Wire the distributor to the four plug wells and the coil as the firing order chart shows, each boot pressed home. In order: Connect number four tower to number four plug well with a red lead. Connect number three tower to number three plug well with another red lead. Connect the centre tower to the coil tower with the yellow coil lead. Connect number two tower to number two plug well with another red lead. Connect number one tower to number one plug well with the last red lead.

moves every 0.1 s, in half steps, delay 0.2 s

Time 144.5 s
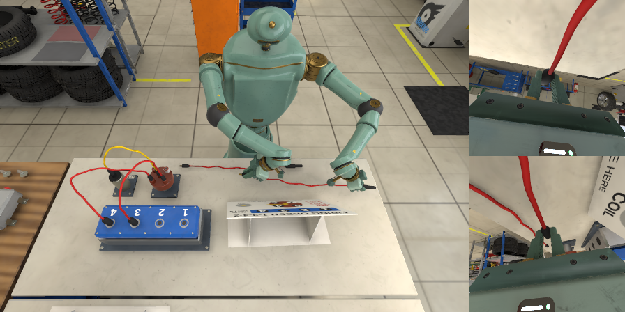C558 R515723368442581508486500401015e482661399 L642722356568574495506502600021e641671418

R534418502497502474500 L492416498501480528500
R536420502497504472500 L490418498499478528500
R536418502497504470500 L488418497499478528500
R534420500497504470500 L488420495497478528500
R534420500495502470500 L488418493495478528500
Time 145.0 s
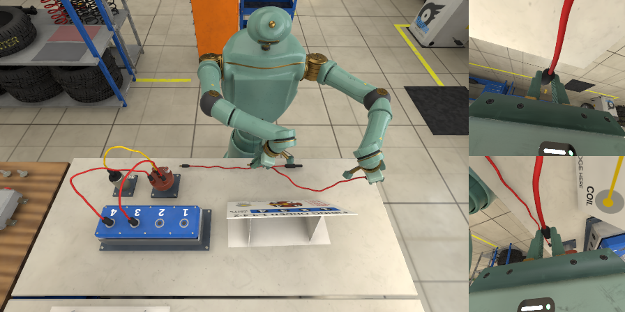C558 R522702368460591507484501401015e478651400 L640702355550586505488502599021e641660417

R534420500495502472500 L488418495493478528500
R536416500495502472500 L488416495493480528500
R536416500495504470500 L488416495493480528500
R534418502495504470500 L488418493491480528500
R530422501495502472500 L490420494489480526500
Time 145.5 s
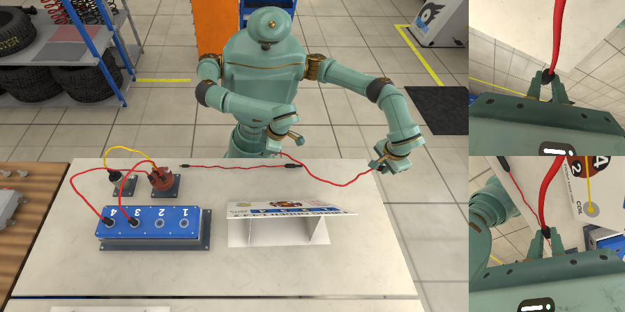C558 R532680368487599504482501402015e475640403 L637680353524597507469501595021e637647417

R528428501495502476500 L490428496491482522500
R524442501497502480500 L494444498493484516500
R518460501499500486500 L496462498493490512500
R510478500498500492500 L498480498496494506500
L498492500
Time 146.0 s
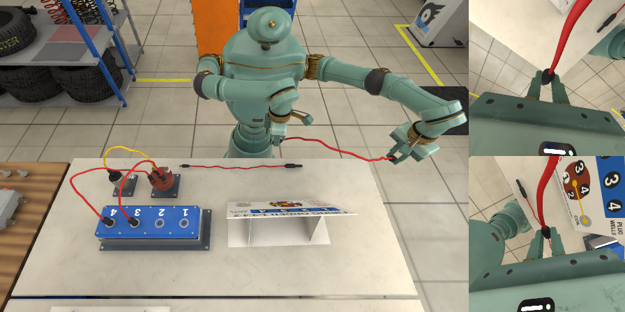C558 R539660368510599501480503402015e475633406 L634662352503600501453500588021e629636416

hold
hold
hold
hold
B501499496
B503495487
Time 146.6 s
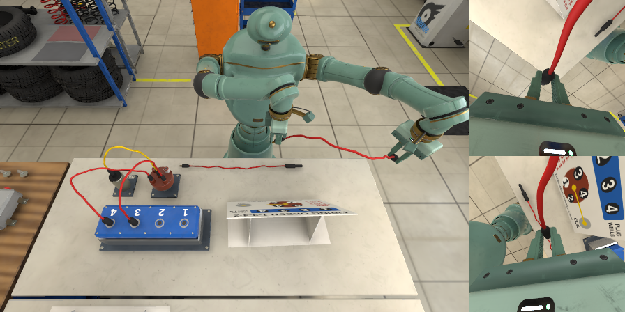C558 R539659368511599500480502402015e474633406 L634661352502600501452500588021e628636416

B506490476
L494496498500500500500 B509485465
B511481455
R496498500 L496498500 B512477446
B514473437
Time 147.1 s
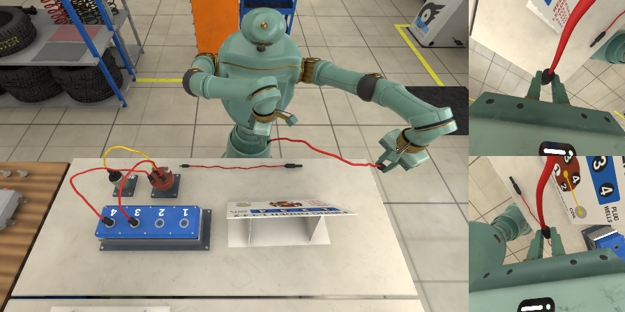C558 R524660364511599499472502404015e464633407 L617661341501600501459500591021e618636407

B516470431
B516468426
B517466422
B517466421
B517466422
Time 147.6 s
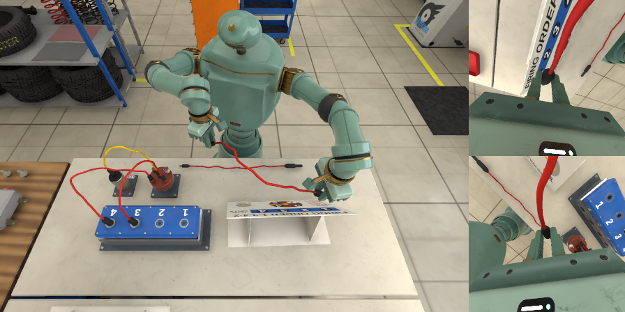C558 R469660364511599496446503416015e422633423 L551661315502600500487500599021e568636377

B517467424
B517469428
B515472434
B513475441
B512478449
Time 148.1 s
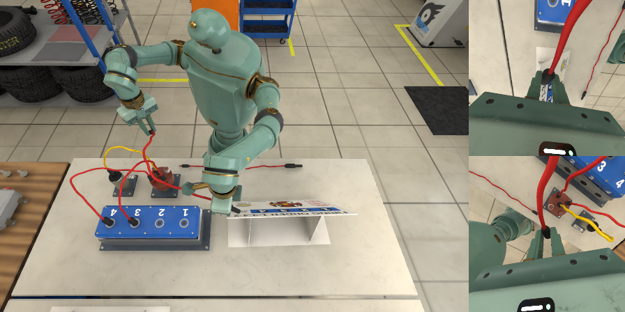C558 R421660376510599493427503432015e394633443 L489661308502600500512500599021e526636365

B510482459
B507487470
B504493482
hold
hold
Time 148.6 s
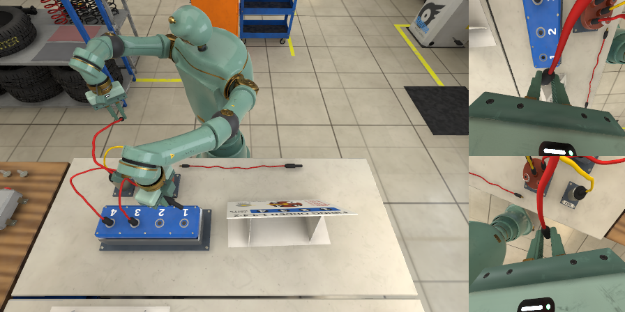C558 R394660391509599492417503445015e376633462 L450661312502600499527500596021e492636362

hold
hold
hold
hold
hold
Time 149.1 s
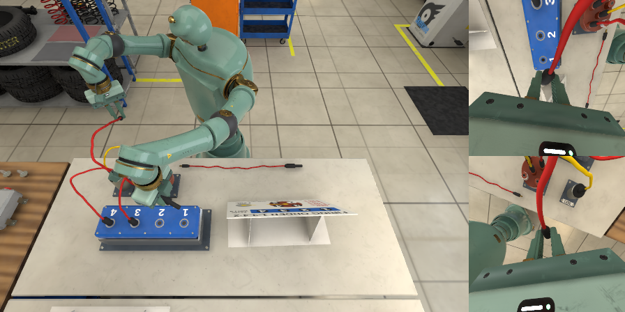C558 R393659391508599492417502445015e375633464 L449661313502600500528500596021e490636362

hold
hold
hold
R504502498496500498500 L500500502500498504500
R506508494494500496500 L498504500502494508500
R513516489488502491500 L494510500503490512500
